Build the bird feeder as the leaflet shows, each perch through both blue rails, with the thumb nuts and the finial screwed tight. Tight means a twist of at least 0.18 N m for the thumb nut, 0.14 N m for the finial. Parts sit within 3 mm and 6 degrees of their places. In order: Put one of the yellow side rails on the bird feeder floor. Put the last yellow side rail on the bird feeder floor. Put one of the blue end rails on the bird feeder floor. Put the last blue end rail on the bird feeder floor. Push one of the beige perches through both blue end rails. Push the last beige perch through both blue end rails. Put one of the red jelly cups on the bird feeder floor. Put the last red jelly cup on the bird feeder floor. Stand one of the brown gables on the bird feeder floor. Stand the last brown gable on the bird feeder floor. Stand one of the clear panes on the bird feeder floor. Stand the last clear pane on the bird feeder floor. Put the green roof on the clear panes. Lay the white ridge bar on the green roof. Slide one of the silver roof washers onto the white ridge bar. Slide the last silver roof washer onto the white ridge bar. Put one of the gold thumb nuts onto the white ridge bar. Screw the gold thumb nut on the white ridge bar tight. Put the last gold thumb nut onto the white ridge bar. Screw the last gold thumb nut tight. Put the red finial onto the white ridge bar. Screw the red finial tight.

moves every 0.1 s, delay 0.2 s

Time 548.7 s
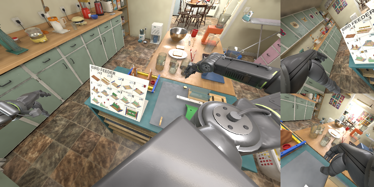C552 R579607372480598505524500597023t512522605i520557605m505557605r492534555l482533550e615548280 L396590302491597524533526409081t513510603i518411604m503410605r489410602l476412586e377550200 E465552

R528514486500503500500
R527514487500503500500
R528514487500503500500
R529514487500504500500
R529514487500504500500
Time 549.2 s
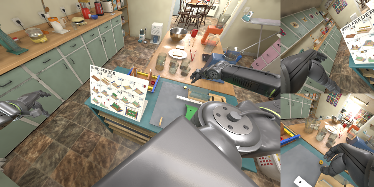C552 R591614367480598506529500596022t512522605i520557605m505556605r492534555l482533550e617548273 L395590302491597524533526409081t513510603i518411604m503410605r489410602l476412586e377550201 E465552

R529514487
R529515486500503500500
R527515487500503500500e501503490
R521514489
R514512491
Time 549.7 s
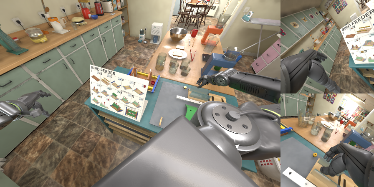C552 R604621362480598507533500594022t512522605i520557605m505556605r492534555l482533550e617547269 L395590303491597524533526409081t513510603i518411604m503410605r489410602l476412586e377550201 E465552

R510511494
R508510495
R507511495
R507511495
R507509496
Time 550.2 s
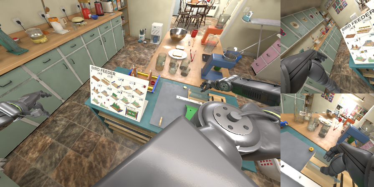C552 R611628358480598507535500594022t512522605i520557605m505556605r492534555l482533550e617549267 L395591303491597524533526409081t513510603i518411604m503410605r489410602l476412586e377550201 E465552

R506506497
hold
R501501498
hold
hold
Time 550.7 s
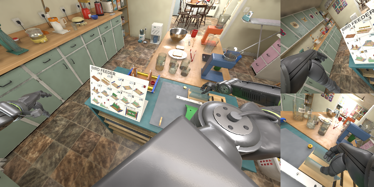C552 R614632357480598507535500594022t512522605i520557605m505556605r492534555l482533550e617550268 L395591303491597524533526409081t513510603i518411604m503410605r489410602l476412586e377550201 E465552

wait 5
R500501499
R500504498
R500506499
R500508499
R500510499
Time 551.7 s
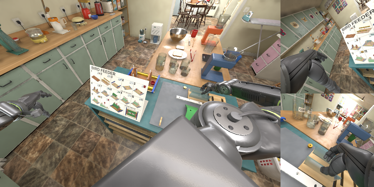C552 R614633357480598507535500594022t512522605i520557605m505556605r492534555l482533550e617550268 L395591303491597524533526409081t513510603i518411604m503410605r489410602l476412586e377550201 E465552

R499511500501501500500
R499512500
R500511500
R500511499500500499500
R500510499
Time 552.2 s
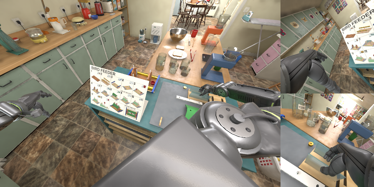C552 R614638358480598508536500593022t512522605i520557605m505556605r492534555l482533550e617554270 L395591303491597524533526409081t513510603i518411604m503410605r489410602l476412586e377550201 E465552

R500508499
R500506499
hold
hold
hold
